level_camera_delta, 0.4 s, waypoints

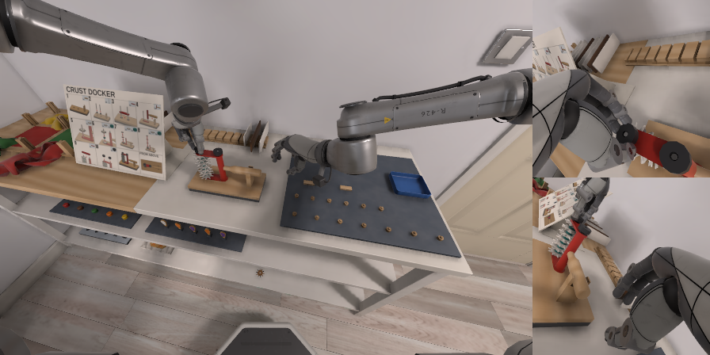R 53 396 440, -28 91 31, -62 -42 66, 40, tips 14 23 134, 26 79 135, 7 79 136, -11 43 71. L -219 371 494, 0 100 0, 63 0 -78, 22, tips 15 -30 134, 25 -69 136, 7 -67 135, -11 -47 60. Base. Head 0 46. Camera 530, 0 72 70, 100 0 0

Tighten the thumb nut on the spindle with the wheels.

R500500500500500500501t500499500r500500500 L500500500501540500485t498483495i498511497m499507497r500501500 B500500500 E500500
